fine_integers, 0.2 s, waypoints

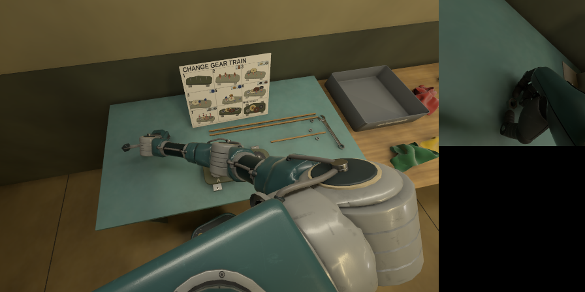R 586 70 846, 0 -1 -100, 95 -30 0, 14, tips 17 27 107, 17 67 108, 6 44 74, -10 40 66, -22 39 59. Base. Camera 111 -28 1614, 40 -19 -90, -43 -90 0
58621,7006,84607,25288,18558,-90,1380,1687,2653,10655,1747,6715,10768,637,4351,7387,-960,4036,6567,-2157,3887,5946,0,0,0

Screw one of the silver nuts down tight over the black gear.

58593,6960,84437,25293,18554,-77,1433,1694,2727,10655,1742,6687,10815,639,4350,7369,-965,4081,6546,-2139,3883,5943,-1,-12,0
